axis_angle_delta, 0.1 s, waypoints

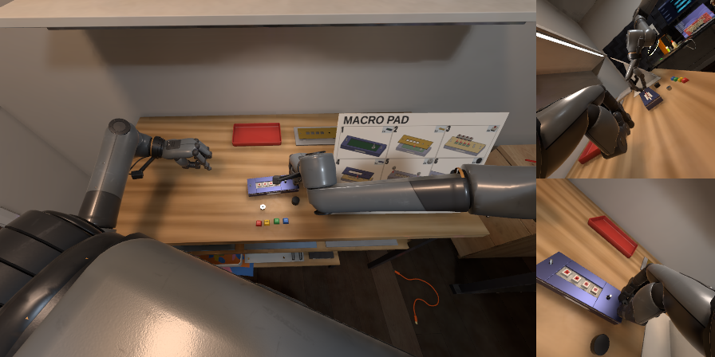R 493 85 43, 1 -1 -100, 91 42 0, 6, tips 16 35 123, 24 58 125, 6 58 124, -13 40 59. L 420 359 66, 25 -47 -85, -40 75 -53, 0, tips 23 -44 81, 23 -47 124, 6 -44 75, -13 -41 67. Head 22 56. Camera 116 27 596, 52 21 -83, 37 -93 0

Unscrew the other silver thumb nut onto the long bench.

right position: 0.0 -0.1 0.0; rotation: 0.08 0.03 1.00 6.5; gripper: 0.0; thumb: 0.0 1.0 -0.3; index: -0.1 -0.8 -0.2; middle: 0.0 -0.4 -0.2; ring: 0.0 0.1 -0.2
left position: 0.0 0.0 0.0; rotation: 0.84 0.54 0.10 0.8; thumb: 0.0 0.0 0.0; index: 0.0 0.0 0.0; middle: 0.0 0.0 0.1; ring: 0.0 0.0 0.0
head: -0.4 0.0
